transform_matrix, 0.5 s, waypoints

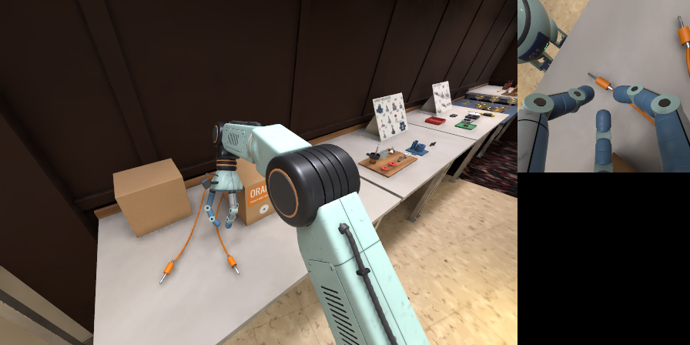R 451 107 141, -50 25 -83, 86 24 -45, 25, tips 0 -21 146, 17 10 146, -18 10 146. Base. Camera 63 174 564, 76 -34 -55, -41 -91 0
matrix: -0.079 0.860 -0.504 0.451 0.938 0.235 0.253 0.107 0.337 -0.453 -0.826 0.141; gripper: 0.025; thumb: 0.000 -0.021 0.146; index: 0.017 0.010 0.146; middle: -0.018 0.010 0.146
base: 0.000 0.000 0.000

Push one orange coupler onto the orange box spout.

matrix: -0.165 0.778 -0.606 0.446 0.985 0.166 -0.055 0.113 0.057 -0.606 -0.794 0.072; thumb: 0.000 -0.021 0.147; index: 0.018 0.011 0.147; middle: -0.018 0.010 0.147
